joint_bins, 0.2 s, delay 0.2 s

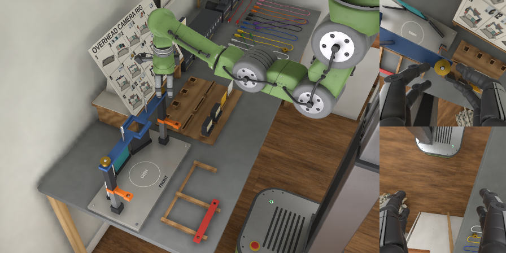R joints 89 -53 41 115 134 129 35, 84 -368 191, 0 0 -100, 98 17 0, 126, tips 18 -74 147, 18 74 147, -18 74 147, -18 -74 147. L joints -9 5 70 27 135 128 -101, 567 118 283, 0 0 -100, 42 -91 0, 44, tips 19 30 147, 18 -30 146, -18 -29 146, -18 29 147. Torso joints 846. Base. Camera 89 952 1133, 29 -62 -73, -90 -43 0

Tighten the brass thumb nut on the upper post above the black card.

128 128 128 128 128 128 128 255 128 128 128 128 128 128 128 128 128 128 128 128 127 140 108 140 124 135 213 90 128 128 128 128 128 128 128 128 128 128 128 128 128 128 128 128
